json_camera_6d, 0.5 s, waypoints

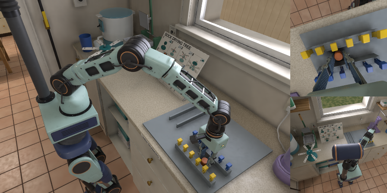R 258 273 867, 0 77 63, -51 -54 67, 31. Base. Camera 793, 0 -78 -63
{"arm": {"position": [0.258, 0.273, 0.867], "rotation": [-0.861, 0.325, -0.391, -0.509, -0.543, 0.669], "gripper": 0.031}, "base": [0.000, 0.000, 0.000]}

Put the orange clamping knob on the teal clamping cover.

{"arm": {"position": [0.258, 0.260, 0.856], "rotation": [-0.861, 0.325, -0.391, -0.509, -0.542, 0.669], "gripper": 0.000}, "base": [0.000, 0.000, 0.000]}
